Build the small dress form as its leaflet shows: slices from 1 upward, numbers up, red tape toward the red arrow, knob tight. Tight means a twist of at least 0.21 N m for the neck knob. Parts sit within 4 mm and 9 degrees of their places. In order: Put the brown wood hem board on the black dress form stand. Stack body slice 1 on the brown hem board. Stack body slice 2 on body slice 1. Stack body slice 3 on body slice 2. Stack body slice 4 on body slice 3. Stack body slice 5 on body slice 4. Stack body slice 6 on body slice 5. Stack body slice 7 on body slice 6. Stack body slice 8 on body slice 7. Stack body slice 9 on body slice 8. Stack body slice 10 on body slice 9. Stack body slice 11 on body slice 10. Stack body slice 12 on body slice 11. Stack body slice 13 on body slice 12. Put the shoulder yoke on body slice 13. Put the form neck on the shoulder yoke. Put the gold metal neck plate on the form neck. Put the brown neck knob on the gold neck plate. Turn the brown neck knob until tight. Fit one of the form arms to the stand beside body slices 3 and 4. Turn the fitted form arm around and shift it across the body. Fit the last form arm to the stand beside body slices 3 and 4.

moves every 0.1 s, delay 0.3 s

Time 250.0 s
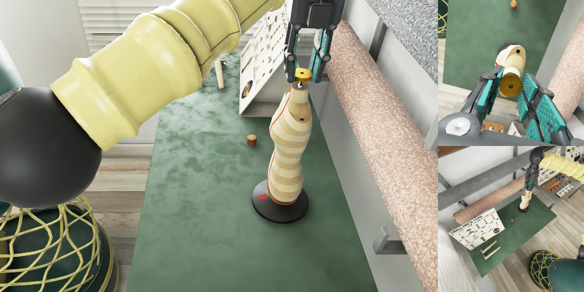C542 R537582396500600500600500501034e456558314

hold
R500500500
R500500499
R500501499
R500501500
R500502501
R499502501
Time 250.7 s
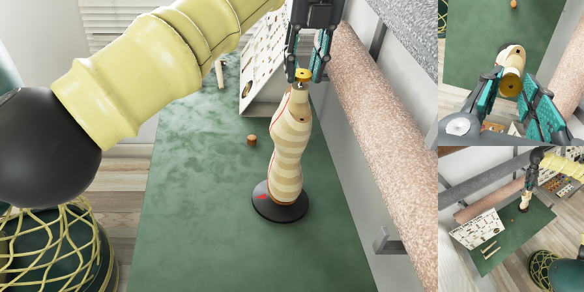C542 R538582396500600500600500501034e456558314

R499503500
R499503500
R500503501
R500502501
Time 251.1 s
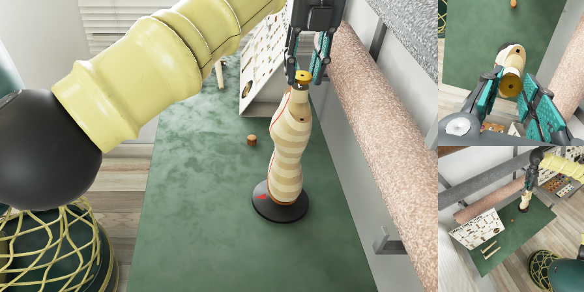C542 R538583396500600500600500501034e456558314

R500502501
R499502500
R499502500
R500501500
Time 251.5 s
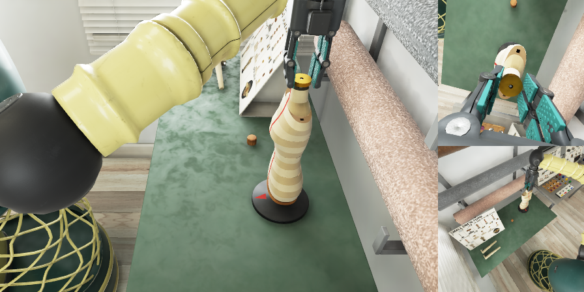C542 R538584396500600500600500501034e456559313

R500501501
hold
hold
R499500500
